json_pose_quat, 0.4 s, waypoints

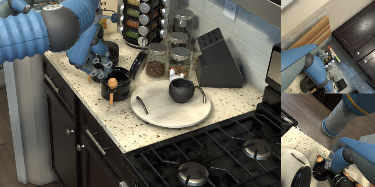R 770 17 1033, 61 8 -79, -79 4 -61, 0, tips 26 63 198, 30 85 200, 11 72 101, -19 69 90. L 702 307 1175, 73 -68 -2, -68 -73 -9, 154, tips 26 17 196, 37 -167 199, 7 -168 200, -22 -169 194. Camera 128 -1282 1891, 44 71 -55, 87 -50 5
{"right": {"position": [0.770, 0.017, 1.033], "rotation": [0.261, -0.666, 0.670, -0.197], "gripper": 0.000, "thumb": [0.026, 0.063, 0.198], "index": [0.030, 0.085, 0.200], "middle": [0.011, 0.072, 0.101], "ring": [-0.019, 0.069, 0.090]}, "left": {"position": [0.702, 0.307, 1.175], "rotation": [0.226, 0.651, -0.289, 0.664], "gripper": 0.154, "thumb": [0.026, 0.017, 0.196], "index": [0.037, -0.167, 0.199], "middle": [0.007, -0.168, 0.200], "ring": [-0.022, -0.169, 0.194]}}

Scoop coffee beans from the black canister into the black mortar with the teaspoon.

{"right": {"position": [0.749, 0.013, 1.028], "rotation": [0.359, -0.629, 0.637, -0.263], "thumb": [0.031, 0.082, 0.192], "index": [0.033, 0.066, 0.193]}, "left": {"rotation": [0.226, 0.651, -0.289, 0.665]}}
